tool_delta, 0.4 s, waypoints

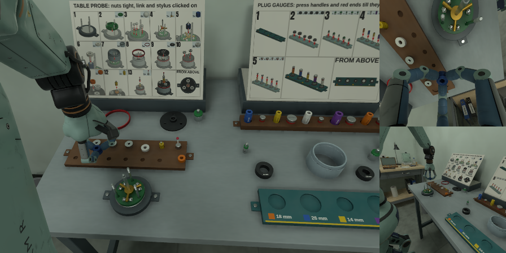R -250 497 393, -1 100 0, -87 -1 -50, 17, tips 0 -17 132, 14 7 132, -14 8 132. Base. Camera 1467, -2 72 69, 100 2 0

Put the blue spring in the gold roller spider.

R592474468500501501486t500505497i492496495m509495494 B500500500
